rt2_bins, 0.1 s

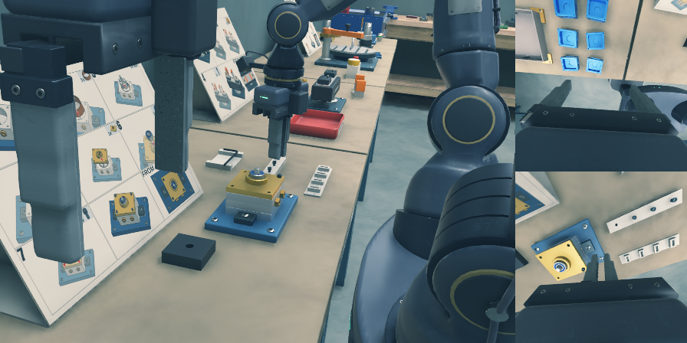R 359 -256 93, -1 1 -100, -31 -95 0, 10. L 303 385 284, 0 0 -100, 0 -100 0, 110. Base. Camera 167 625 402, 23 -90 -36, -96 -27 7

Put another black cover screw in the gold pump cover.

0 131 121 127 128 127 142 224 128 128 128 128 128 128 0 128 128 128
